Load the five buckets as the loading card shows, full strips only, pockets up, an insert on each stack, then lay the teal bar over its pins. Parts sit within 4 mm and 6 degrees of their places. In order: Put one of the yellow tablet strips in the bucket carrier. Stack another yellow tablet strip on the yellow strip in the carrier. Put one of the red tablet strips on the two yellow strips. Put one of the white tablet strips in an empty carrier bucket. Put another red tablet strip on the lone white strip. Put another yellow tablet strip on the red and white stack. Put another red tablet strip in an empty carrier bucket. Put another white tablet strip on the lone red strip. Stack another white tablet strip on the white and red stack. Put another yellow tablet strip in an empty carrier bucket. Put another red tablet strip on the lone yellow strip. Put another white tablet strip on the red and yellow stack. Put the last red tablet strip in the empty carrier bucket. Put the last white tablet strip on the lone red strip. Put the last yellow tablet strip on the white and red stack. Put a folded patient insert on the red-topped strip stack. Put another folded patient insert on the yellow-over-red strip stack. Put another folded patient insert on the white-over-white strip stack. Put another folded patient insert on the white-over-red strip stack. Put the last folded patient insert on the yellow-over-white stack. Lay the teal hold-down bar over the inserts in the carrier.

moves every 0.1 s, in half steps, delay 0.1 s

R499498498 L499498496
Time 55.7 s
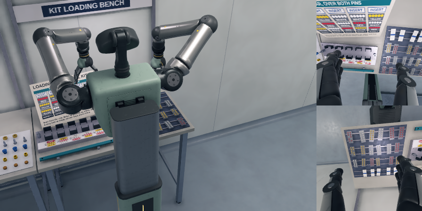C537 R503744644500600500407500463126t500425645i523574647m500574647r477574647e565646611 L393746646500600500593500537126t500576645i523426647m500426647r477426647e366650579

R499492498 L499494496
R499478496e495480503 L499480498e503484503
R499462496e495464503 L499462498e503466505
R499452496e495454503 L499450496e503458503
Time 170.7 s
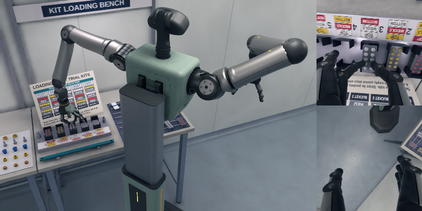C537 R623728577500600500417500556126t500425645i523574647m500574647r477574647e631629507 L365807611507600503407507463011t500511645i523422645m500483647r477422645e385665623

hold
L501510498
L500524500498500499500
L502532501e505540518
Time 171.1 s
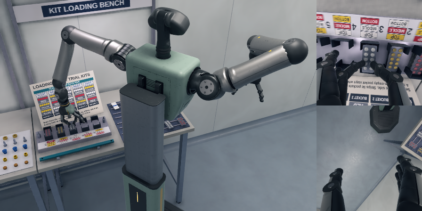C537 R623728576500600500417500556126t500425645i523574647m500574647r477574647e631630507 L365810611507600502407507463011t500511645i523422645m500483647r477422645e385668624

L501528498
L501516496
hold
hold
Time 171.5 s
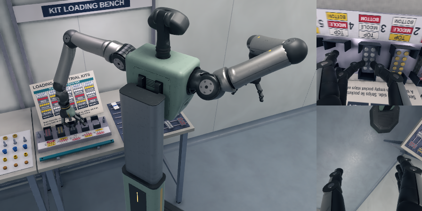C537 R623728577500600500417500556126t500425645i523574647m500574647r477574647e631630507 L365814611507600502407507463011t500511645i523422645m500483647r477422645e386673626

hold
hold
hold
L500500500
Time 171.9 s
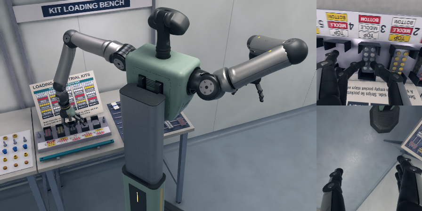C537 R623728576500600500417500556126t500425645i523574647m500574647r477574647e631630507 L365814611507600502407507463011t500511645i523422645m500483647r477422645e386673626

L500500500
hold
L501498498
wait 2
L501496498t500489495i500498499m500520492r500498499
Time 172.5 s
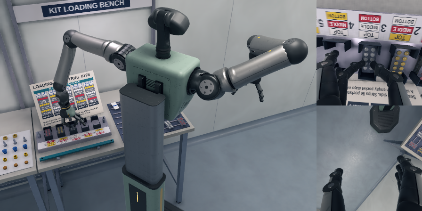C537 R623728576500600500417500556126t500425645i523574647m500574647r477574647e631630507 L365814611507600502407507463011t500511645i523422645m500483647r477422645e386673626

Lt500498498i500489494m500511496r500489494
L499496496t500507500i500483490m500500499r500483490
L499492496t500510500i500483489m500496500r500483489
L499474496t500510500i500485489m500494500r500485489
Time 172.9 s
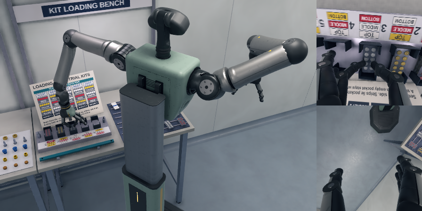C537 R623728577500600500417500556126t500425645i523574647m500574647r477574647e631630507 L365814611507600502407507463012t500514645i523410638m500485646r477410639e386672626

L505456497t500503500m500499501
L532448499t500503500m500498500r500494495
L564452502t500502500
L587470502500502500500i500499499m500498500
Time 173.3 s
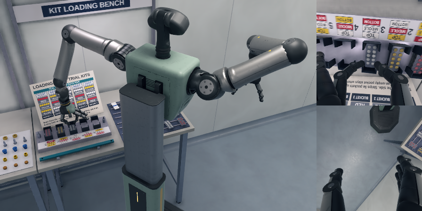C537 R623728576500600500417500556126t500425645i523574647m500574647r477574647e631629507 L369805612506600502407507463023t500521645i523398630m500481647r477398630e387659624

L601488502499504502500
L603498503
L605498504500502500500
L606496502500504500500
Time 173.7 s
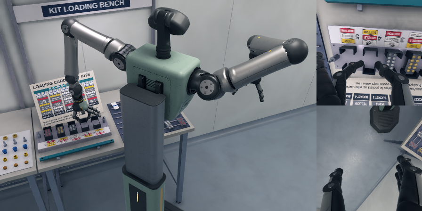C537 R623728576500600500417500556126t500425645i523574647m500574647r477574647e631629507 L392802612505600502407506465026t500523645i523398629m500480647r477398629e388655623

L602496501499504502500
L604496501499502502500
L606498502499502502500
L606500502499504502500
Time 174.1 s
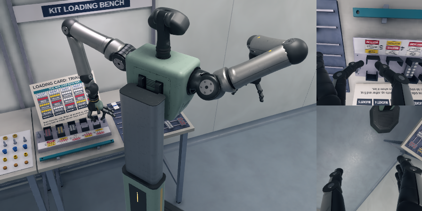C537 R623728576500600500417500556126t500425645i523574647m500574647r477574647e631629507 L415801613504600501406504467026t500523645i523398629m500479647r477398629e387659625

L599504502
L601508502500504500500
L603510503498504501500
L605512504
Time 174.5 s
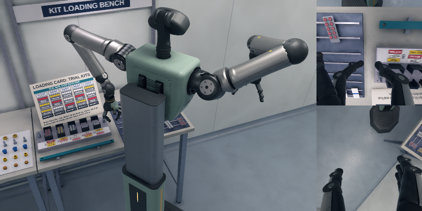C537 R623728576500600500417500556126t500425645i523574647m500574647r477574647e631630507 L437803613503600501405503470026t500523645i523398629m500479647r477398629e388673630

L603514503499502502500
L604514501499504502500
L606514502499504502500
L604514501501504504500e591628553
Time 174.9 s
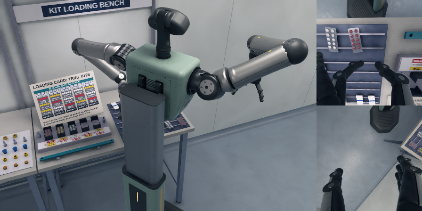C537 R623728576500600500417500556126t500425645i523574647m500574647r477574647e631630507 L461806614502600500404502472026t500523645i523398629m500479647r477398629e398699639

L604514501e612620551
L599516504e613598541
L585518502499502502500e604568535
L560520501e581536528
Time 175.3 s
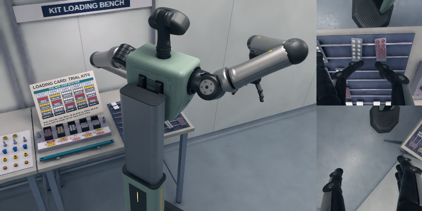C537 R623728577500600500417500556126t500425645i523574647m500574647r477574647e631630506 L483809614501600500404501474026t500523645i523398629m500479647r477398629e421720647

L533522501e549516516
L513514500e522508504
L501504498500500500500
hold
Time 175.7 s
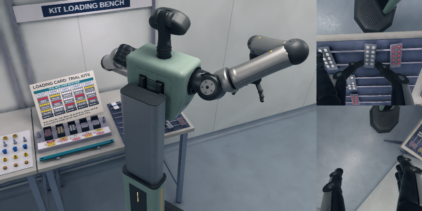C537 R623728576500600500417500556126t500425645i523574647m500574647r477574647e631630506 L490813615500600500403500474026t500523645i523398629m500479647r477398629e428722649

hold
hold
hold
L501514498
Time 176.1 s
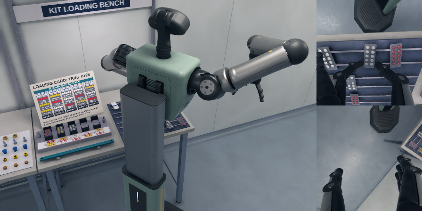C537 R623728576500600500417500556126t500425645i523574647m500574647r477574647e631630506 L490813615500600500403500474026t500523645i523398629m500479647r477398629e428722649

L501530498
L501530498
L498522499
L498512499
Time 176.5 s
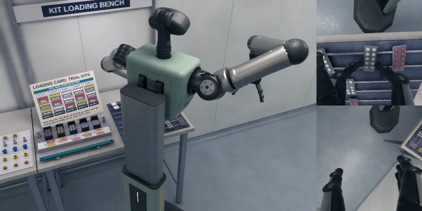C537 R623728576500600500417500556126t500425645i523574647m500574647r477574647e631630506 L490818615500600500403500474026t500523645i523398629m500479647r477398629e427724648

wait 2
Lt500498500m500502500
Lt500495500m500505500
hold
Lt500495500m500505500
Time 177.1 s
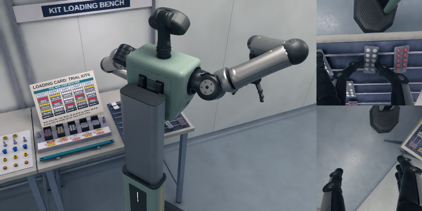C537 R623728576500600500417500556126t500425645i523574647m500574647r477574647e631630506 L490819615500600500403500474021t500520645i523398629m500482647r477398629e427724648

Lt500495500m500505500
Lt500495500m500505500
Lt500495500m500505500
Lt500495500m500505500
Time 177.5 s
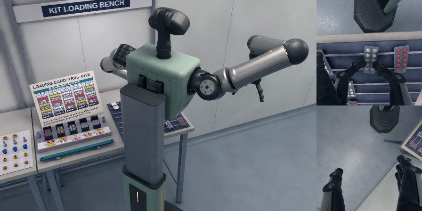C537 R623728576500600500417500556126t500425645i523574647m500574647r477574647e631630506 L490819615500600500403500474011t500515645i523398629m500487647r477398629e427724648

Lt500496498i500501501m500507497r500501501
Lt500491496i500505504m500515493r500505504
Lt500486493i500506505m500522489r500506505
Li500506505r500506505
Li500506505m500521489r500506505
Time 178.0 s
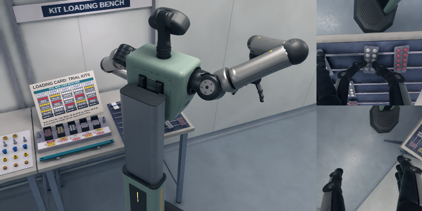C537 R623728576500600500417500556126t500425645i523574647m500574647r477574647e631630506 L490819615500600500403500474010t500515645i523402633m500487647r477402633e427724648

Li500507505r500507505
Li500507505r500507505
L498496499i500507504r500507504
L496478499i500507504r500507504
